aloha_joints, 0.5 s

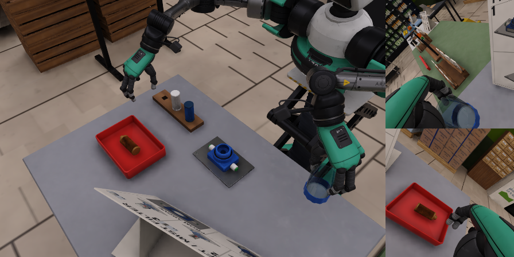R joints 100 57 -77 94 -111 71 -145, 624 -262 154, 2 0 -100, 100 5 2, 64, tips 15 7 124, 24 86 126, 6 86 125, -10 40 66, -22 39 59. L joints 152 51 -128 110 90 -108 124, 470 309 213, 0 0 -100, -17 -99 0, 47, tips 15 -13 124, 24 -75 125, 6 -74 125, -10 -43 56, -22 -42 50. Torso joints 205. Base. Camera 904 468 809, -36 -57 -74, -82 57 -5
[2.650, 0.893, -2.230, 1.928, 1.573, -1.889, 2.160, 0.49, 0.015, -0.013, 0.124, 0.024, -0.075, 0.125, 0.006, -0.074, 0.125, -0.010, -0.043, 0.056, -0.022, -0.042, 0.050, 1.738, 0.993, -1.343, 1.634, -1.932, 1.241, -2.525, 0.67, 0.015, 0.007, 0.124, 0.024, 0.086, 0.126, 0.006, 0.086, 0.125, -0.010, 0.040, 0.066, -0.022, 0.039, 0.059, 0.205, 0.000, 0.000, 0.000]

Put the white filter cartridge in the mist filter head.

[2.650, 0.892, -2.230, 1.928, 1.572, -1.889, 2.161, 0.34, 0.020, -0.059, 0.108, 0.021, -0.051, 0.119, 0.006, -0.052, 0.117, -0.010, -0.043, 0.056, -0.022, -0.042, 0.050, 1.599, 1.315, -1.232, 1.758, -1.553, 1.035, -2.608, 0.67, 0.015, 0.007, 0.124, 0.024, 0.086, 0.126, 0.006, 0.087, 0.125, -0.010, 0.040, 0.066, -0.022, 0.039, 0.059, 0.205, 0.000, 0.000, 0.000]
